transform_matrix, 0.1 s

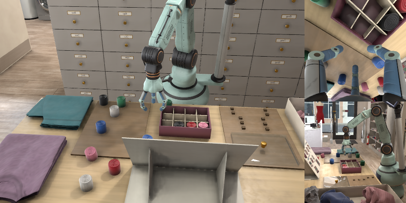R 353 -135 121, 0 1 -100, 99 11 0, 68, tips 0 -42 146, 36 21 146, -36 21 146. Base. Camera 1454 -8 822, -85 -10 -52, -11 99 -1
matrix: -0.106 0.994 0.002 0.353 0.994 0.106 0.006 -0.135 0.006 0.002 -1.000 0.121; gripper: 0.068; thumb: 0.000 -0.042 0.146; index: 0.036 0.021 0.146; middle: -0.036 0.021 0.146
base: 0.000 0.000 0.000

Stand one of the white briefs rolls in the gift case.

matrix: -0.149 0.989 -0.004 0.338 0.989 0.149 -0.001 -0.182 0.000 -0.004 -1.000 0.122; index: 0.037 0.021 0.147
